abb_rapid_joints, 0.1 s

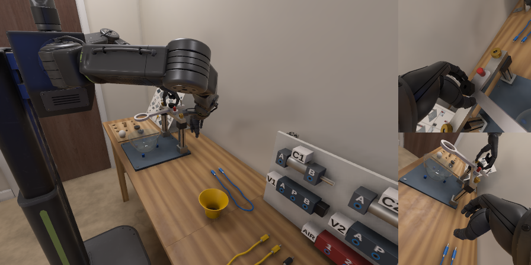R joints 97 54 -124 105 115 -30 -44, 474 -165 214, 0 0 -100, 27 96 0, 38, tips 12 14 105, 18 65 106, 4 64 106, -11 66 103, -23 67 92. L joints 105 46 -127 115 51 -42 68, 514 147 249, -2 1 -100, -93 37 2, 42, tips 12 -12 105, 19 -67 105, 5 -67 105, -9 -34 55, -18 -33 50. Torso joints 848. Base. Camera 59 -813 590, 50 75 -44, 83 -55 2
T_ROB_R: MoveAbsJ [97.5,53.6,-123.9,105.0,115.0,-30.1,-43.7], vmax, fine, tool0;
T_ROB_R: g_MoveTo 37.9;
T_ROB_R: Set_thumb [12.4,13.9,104.8];
T_ROB_R: Set_index [17.9,64.6,105.9];
T_ROB_R: Set_middle [3.9,64.3,105.7];
T_ROB_R: Set_ring [-10.6,65.6,102.6];
T_ROB_R: Set_little [-22.9,66.6,91.8];
T_ROB_L: MoveAbsJ [105.4,46.2,-126.8,115.1,51.3,-41.6,67.8], vmax, fine, tool0;
T_ROB_L: g_MoveTo 42.1;
T_ROB_L: Set_thumb [12.4,-12.1,104.5];
T_ROB_L: Set_index [19.5,-67.1,105.3];
T_ROB_L: Set_middle [5.0,-66.6,105.4];
T_ROB_L: Set_ring [-8.7,-34.0,55.3];
T_ROB_L: Set_little [-18.1,-32.8,49.7];
Set_torso [848.3];
Set_base [0.0,0.0,0.0];

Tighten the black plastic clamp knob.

T_ROB_R: MoveAbsJ [97.5,53.6,-123.9,104.9,115.1,-30.2,-43.9], vmax, fine, tool0;
T_ROB_R: g_MoveTo 38.4;
T_ROB_R: Set_thumb [12.4,13.2,104.7];
T_ROB_R: Set_middle [3.9,64.4,105.7];
T_ROB_R: Set_ring [-10.6,65.7,102.6];
T_ROB_R: Set_little [-23.0,67.2,91.8];
T_ROB_L: MoveAbsJ [99.2,39.5,-118.4,116.0,47.3,-71.9,104.4], vmax, fine, tool0;
T_ROB_L: Set_thumb [12.3,-12.3,104.5];
T_ROB_L: Set_middle [5.0,-66.4,105.4];
T_ROB_L: Set_ring [-8.8,-33.3,55.4];
T_ROB_L: Set_little [-17.9,-32.9,49.8];
Set_base [0.1,0.1,0.0];
